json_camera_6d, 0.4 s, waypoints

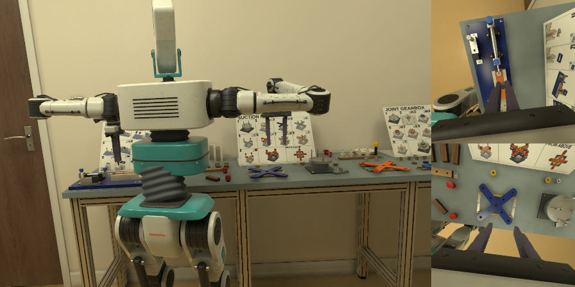R 280 -6 1420, 5 98 18, 100 -5 -2, 60. L -476 75 1506, 6 98 18, 1 -18 98, 12. Base. Camera 434, -5 -98 -18
{"right": {"position": [0.280, -0.006, 1.420], "rotation": [0.012, -0.182, 0.983, 0.998, -0.051, -0.022], "gripper": 0.060}, "left": {"position": [-0.476, 0.075, 1.506], "rotation": [-0.998, 0.055, 0.022, 0.012, -0.181, 0.983], "gripper": 0.012}, "base": [0.000, 0.000, 0.000]}

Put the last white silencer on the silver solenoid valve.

{"right": {"position": [0.280, -0.007, 1.420], "rotation": [0.012, -0.181, 0.983, 0.998, -0.052, -0.022], "gripper": 0.060}, "left": {"position": [-0.559, 0.089, 1.463], "rotation": [-0.999, 0.050, 0.020, 0.010, -0.178, 0.984], "gripper": 0.000}, "base": [0.000, 0.000, 0.000]}
